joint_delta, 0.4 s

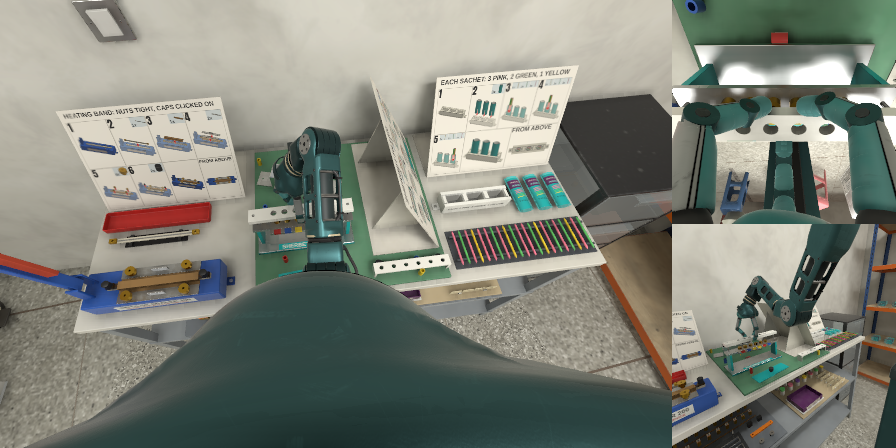R joints 4 24 94 36 -101 130, 515 34 147, -8 0 -100, -49 -87 4, 37, tips 0 -22 150, 20 11 149, -31 18 153. Torso joints 747. Base. Head -7 62. Camera 94 -8 823, 47 -6 -88, -12 -99 0

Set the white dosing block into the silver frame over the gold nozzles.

R500494487498516488486t499508496i485498494m529484485 B500500500
